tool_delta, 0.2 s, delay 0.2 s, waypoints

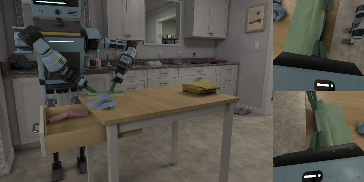R -302 234 1269, 80 57 20, 44 -32 -84, 7. L -185 233 1328, -38 78 -49, -44 32 84, 2. Base. Camera 1017, 0 18 98, 100 1 0

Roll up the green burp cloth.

R512506492506500508495 L508494488491500494498 B500500500
